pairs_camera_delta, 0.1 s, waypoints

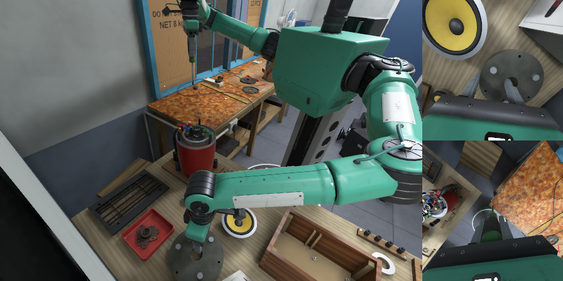R -85 -376 815, -3 79 61, -22 -60 77, 29. L -27 277 549, -4 79 61, -29 58 -76, 59. Base. Camera 602, 4 -79 -61

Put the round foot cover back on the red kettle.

R: position x=+0 y=-1 z=+0 rotation rx=-0.1 ry=-0.5 rz=-0.5 grip=-29 | L: position x=+3 y=-67 z=-38 rotation rx=-0.1 ry=+0.6 rz=+0.5 grip=-10 | base forward=+0 left=+0 turn_left=-0.1
